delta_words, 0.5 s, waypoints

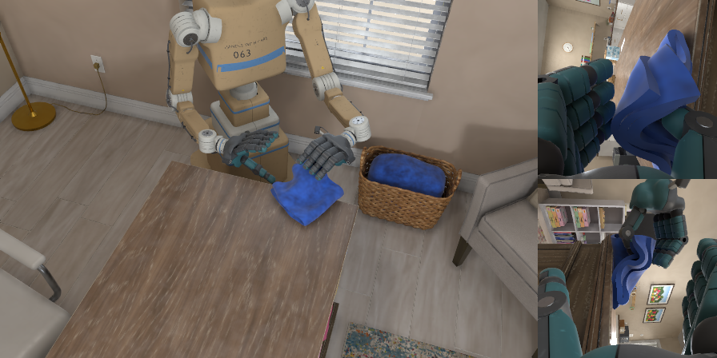R -1 1342 1340, 88 -8 -47, -6 -100 5, 156, tips 0 -96 181, 43 93 184, 14 93 184, -14 93 184, -43 93 184. L 146 1272 1217, -71 11 -70, -7 97 22, 35, tips 0 33 180, 43 -27 183, 14 -27 183, -14 -27 183, -43 -27 183. Camera 2145, 0 73 68, 100 0 0

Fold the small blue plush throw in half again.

R right 0t500500500i500499500m500499500r500499500l500499500 L right 5 down 3 near 5 tipaway 13 ccw 2 tipleft 13 close 3t500497500i500501500m500501500l500501500
